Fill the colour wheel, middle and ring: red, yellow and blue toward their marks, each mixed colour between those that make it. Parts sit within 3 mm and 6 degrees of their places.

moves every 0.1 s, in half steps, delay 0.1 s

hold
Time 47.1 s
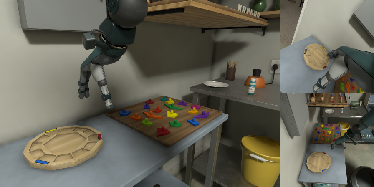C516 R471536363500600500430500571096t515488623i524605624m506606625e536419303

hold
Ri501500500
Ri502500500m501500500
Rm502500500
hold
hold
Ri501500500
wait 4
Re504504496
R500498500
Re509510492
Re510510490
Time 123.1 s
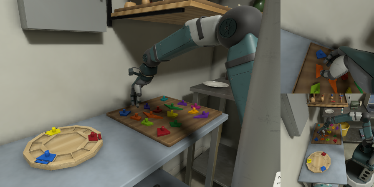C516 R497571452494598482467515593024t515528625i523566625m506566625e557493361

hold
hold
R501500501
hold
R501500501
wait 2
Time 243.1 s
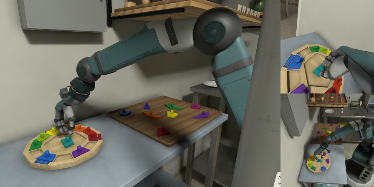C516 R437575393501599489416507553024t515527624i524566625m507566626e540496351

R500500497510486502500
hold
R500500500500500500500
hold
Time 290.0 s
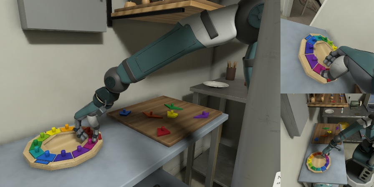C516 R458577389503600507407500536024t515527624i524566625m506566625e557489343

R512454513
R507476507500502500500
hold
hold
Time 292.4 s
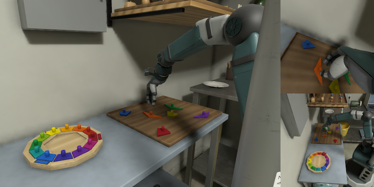C516 R516572458497599484472514595024t515527624i524566625m506566625e562492362

hold
R501502501
R500522503
R498542504
R498552507
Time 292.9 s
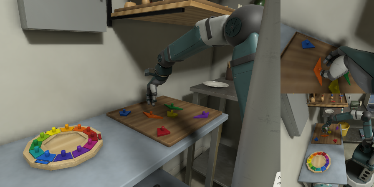C516 R516574459497599484472514595024t515527624i524566625m506566625e561493363

R498546507
R500536506
R500526503
hold
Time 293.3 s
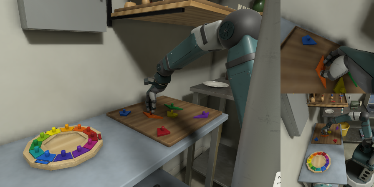C516 R515583460498599484472514595024t515527624i524566625m506566625e560494366

R501504499
hold
R500500500t500505500i500496500m500496500
hold
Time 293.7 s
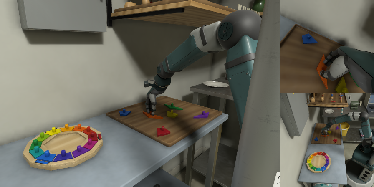C516 R515584460498599485472514595024t515527624i524566625m506566625e560494366

Ri500496500m500495500
R500498500t500504500i500496500m500495500
Rt500504500i500496500m500495500
Rt500504500i500496500m500495500
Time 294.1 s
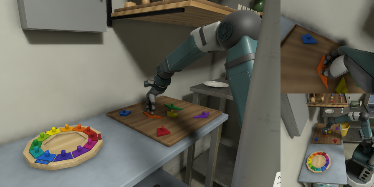C516 R515584460498599484472514595014t515532624i524561625m506560625e560494366

Rt500504500i500496500m500495500
Rt500501500i500496500m500495500
Rt500502499i500500499m500500499
R499500499t500505498i499499499m500500499
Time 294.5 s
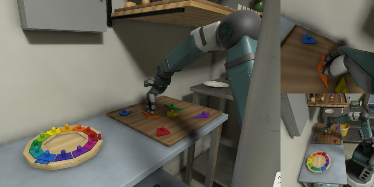C516 R515584460498599485472514595007t515534625i524557626m506555626e560494366

hold
Rt500505499i499497500m500498500
R500494500m500497499
R499486499
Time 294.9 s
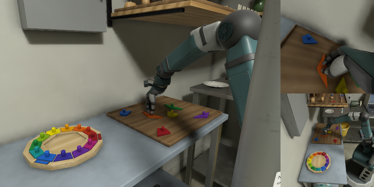C516 R515584460497599484472514595007t515536624i524558625m506556625e560494366

R499476499
R500464500
R500458500
R501458501
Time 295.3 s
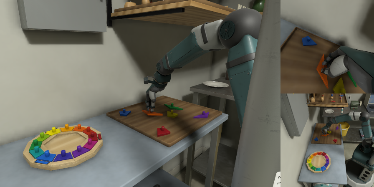C516 R515578460497599484472514595006t515536624i524558626m507555625e561493364

R500468500
hold
hold
hold
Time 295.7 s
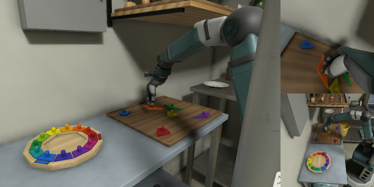C516 R515573460497599484472514595006t515536624i524558626m507555625e561493363

R501488501
R501476501500498500500
R500466500500494497500
R497466497499486493500
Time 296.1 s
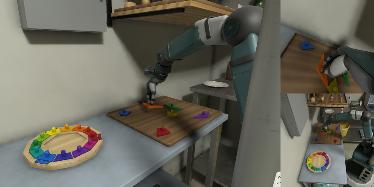C516 R515569460499599485471514595006t515536624i524558626m507555625e562493362

R492476494499470484500
R488490490497454476500
R482498484495438469500
R480502478496424466500
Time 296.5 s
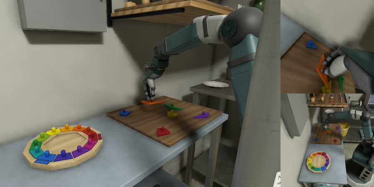C516 R514566458518597485447522582006t515536624i524558626m507555625e559494365

R480502475494416464500
R480504475494416467500
R481504477493416469500
R484504474493414471500
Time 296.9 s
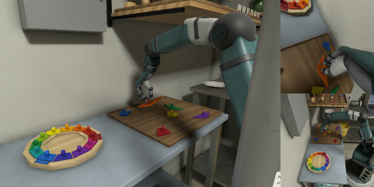C516 R511566454545589502417541539006t515536624i524558626m507555625e555496368

R485502475491412473500
R487500474491412476500
R485498475489412477500
R488498476488414481500
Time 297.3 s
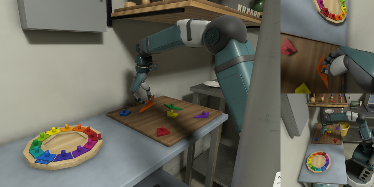C516 R508566450551581528419557483006t515536624i524558626m507555625e551497369

R488500476486414483500
R489500477485414484500
R489500480484414485500
R492500480482416489500t501504499m500499500
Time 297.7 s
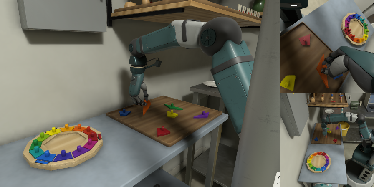C516 R506566446537580548452560436006t515536624i524558626m507555625e549498369

R492500480481418491500
R492500480480418494500
R492510483480426496500
R495524486482436498500
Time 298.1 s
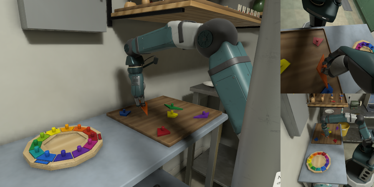C516 R503566442514585551494552415006t515536624i524558626m507555626e547499369

R496540490485454498500
R499550493490472498500
R500544497
R501532499
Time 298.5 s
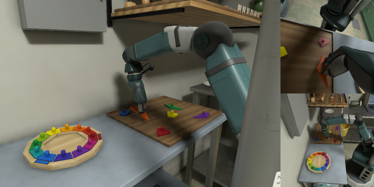C516 R502575440501589545520544412006t515536624i524558626m507555626e545500371

R500524500500500500500
R501522501
R501524507
R501526516
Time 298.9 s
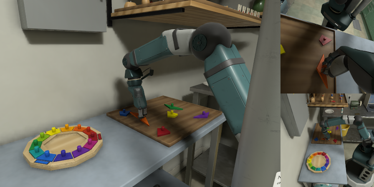C516 R502580441501589545520544412006t515536624i524558626m507555626e545501372

R499528517500502500500
R498528515
R498518510
hold
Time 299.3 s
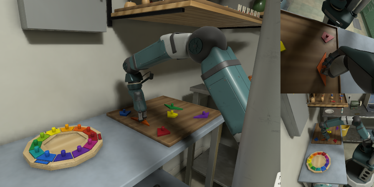C516 R502584443502589545519544412008t516532625i523555625m506554625e544503375

Rt499508498i500501500
hold
Rt500506499m499500500
R499504501t500502499i500500501m500501500
R499500501t501499500i500501500
R499496501t501497499i500503500m501504500
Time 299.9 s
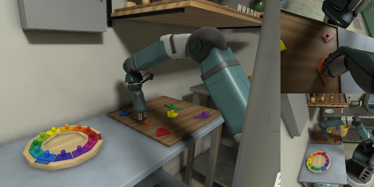C516 R502584443502589545519544412008t515531625i523555624m506553624e543503375

R499492501t501495500i500506500m500506500
R500482500t500493500i500511501m500512501
R500474500503504500500t500497500
R499470499507516502500t500500499i501505501
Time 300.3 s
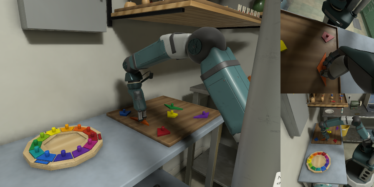C516 R502582444502589545519544412023t515525625i523563625m506563625e544503375

R496474498511530500500t500502499
R496484498517548503500
R497496500522566506500t500501500
R497500500525580509500
